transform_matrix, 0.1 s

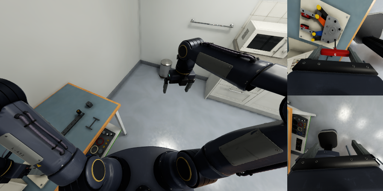R 394 -206 370, 0 0 -100, 0 -100 0, 110. L 115 556 148, -1 0 -100, -23 -97 0, 83. Base. Camera 47 -5 774, 62 -5 -78, -8 -100 0
right matrix: 1.000 -0.001 -0.002 0.394 -0.001 -1.000 -0.001 -0.206 -0.002 0.001 -1.000 0.370; gripper: 0.110
left matrix: 0.974 -0.228 -0.005 0.115 -0.228 -0.974 0.004 0.556 -0.006 -0.002 -1.000 0.148; gripper: 0.083
base: 0.000 0.000 0.000

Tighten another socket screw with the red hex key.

right matrix: 1.000 -0.001 -0.002 0.395 -0.001 -1.000 0.000 -0.206 -0.002 0.000 -1.000 0.370
left matrix: 0.960 0.281 -0.008 0.116 0.281 -0.960 0.000 0.557 -0.007 -0.002 -1.000 0.148; gripper: 0.073
